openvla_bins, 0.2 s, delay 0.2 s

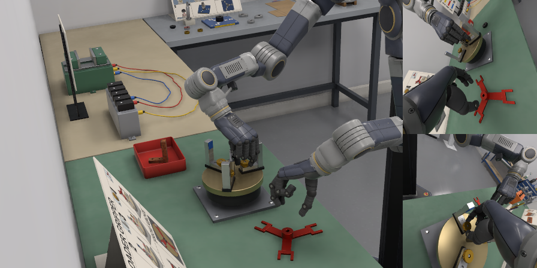R 115 72 1459, 8 90 43, 79 20 -57, 7, tips 7 31 124, 19 62 125, 6 45 70, -10 41 62, -22 40 56. L 211 168 1293, -16 94 31, 74 32 -60, 46, tips 15 -16 124, 23 -77 125, 6 -77 125, -10 -41 66, -22 -39 59. Base. Camera 1673, -8 -89 -44

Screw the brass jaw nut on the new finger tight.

128 128 128 128 128 128 37 127 116 130 127 139 130 128 128 128 128 128 129 128 128 128 128 128 128 128 128 128 123 128 128 128 128 128 128 128 128 128 128 128 128 128 128 128 128 128 128
